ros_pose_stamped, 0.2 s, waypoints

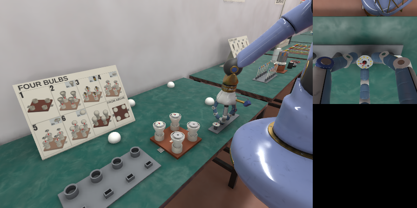R 195 -328 38, 0 0 -100, 90 43 0, 30, tips 0 -24 146, 20 11 146, -20 11 146. Base. Camera 348 415 491, 20 -86 -47, -98 -22 -2
pose: {position: {x: 0.1946, y: -0.3282, z: 0.0383}, orientation: {x: 0.533, y: 0.846, z: 0.000, w: 0.001}}
gripper: {position: 0.0299}
thumb: {thumb_x: 0.0000, thumb_y: -0.0236, thumb_z: 0.1459}
index: {index_x: 0.0196, index_y: 0.0115, index_z: 0.1462}
middle: {middle_x: -0.0196, middle_y: 0.0110, middle_z: 0.1461}
base: {forward: 0.0000, left: 0.0000, turn_left: 0.000}

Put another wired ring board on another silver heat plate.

gripper: {position: 0.0264}
thumb: {thumb_x: 0.0000, thumb_y: -0.0216, thumb_z: 0.1459}
index: {index_x: 0.0182, index_y: 0.0103, index_z: 0.1457}
middle: {middle_x: -0.0177, middle_y: 0.0100, middle_z: 0.1461}
